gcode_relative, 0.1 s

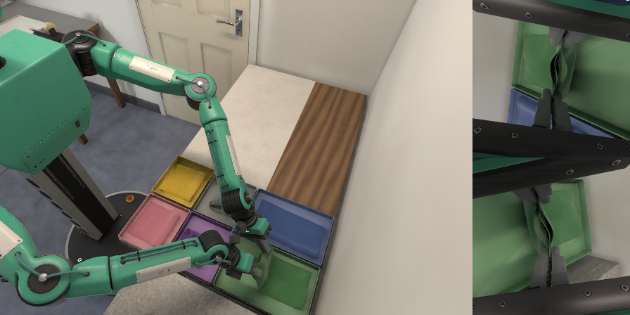R 830 -25 109, 59 18 -79, 80 1 60, 3. L 827 57 110, 60 -16 -79, -80 -1 -60, 4. Base. Camera 884 -278 1013, -27 55 -79, 90 44 0

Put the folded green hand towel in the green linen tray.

T1 G91 G1 X-9.1 Y-0.4 Z-8.7 A0.0 B1.3 C0.0 S0.0
T2 G91 G1 X-9.2 Y-0.7 Z-9.8 A0.1 B1.3 C0.0 S0.0
